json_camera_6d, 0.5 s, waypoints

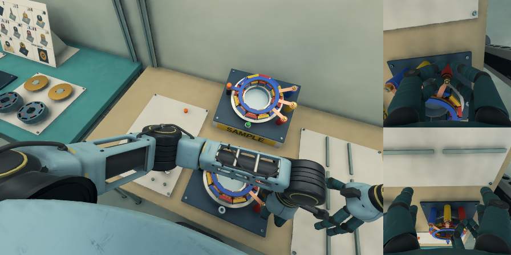R 380 219 506, -23 45 86, -38 77 -51, 112, tips 19 -66 132, 19 66 131, -19 66 131, -19 -66 131. L 233 235 521, 8 59 81, -49 72 -48, 3, tips 19 11 130, 19 -8 129, -19 -13 131, -19 13 130. Base. Camera 1531, 0 -55 -83
{"right": {"position": [0.380, 0.219, 0.506], "rotation": [0.893, 0.451, 0.006, -0.385, 0.768, -0.511], "gripper": 0.112, "thumb": [0.019, -0.066, 0.132], "index": [0.019, 0.066, 0.131], "middle": [-0.019, 0.066, 0.131], "ring": [-0.019, -0.066, 0.131]}, "left": {"position": [0.233, 0.235, 0.521], "rotation": [0.866, 0.362, -0.346, -0.495, 0.724, -0.481], "gripper": 0.003, "thumb": [0.019, 0.011, 0.130], "index": [0.019, -0.008, 0.129], "middle": [-0.019, -0.013, 0.131], "ring": [-0.019, 0.013, 0.130]}, "base": [0.000, 0.000, 0.000]}

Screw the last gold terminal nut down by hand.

{"right": {"position": [0.380, 0.219, 0.506], "rotation": [0.893, 0.450, 0.005, -0.385, 0.768, -0.512], "gripper": 0.112, "thumb": [0.019, -0.066, 0.132], "index": [0.019, 0.066, 0.132], "middle": [-0.019, 0.066, 0.132], "ring": [-0.019, -0.067, 0.131]}, "left": {"position": [0.227, 0.240, 0.519], "rotation": [0.553, 0.644, -0.529, -0.832, 0.463, -0.307], "gripper": 0.003, "thumb": [0.019, 0.012, 0.130], "index": [0.019, -0.009, 0.129], "middle": [-0.019, -0.008, 0.129], "ring": [-0.019, 0.009, 0.129]}, "base": [0.000, 0.000, 0.000]}
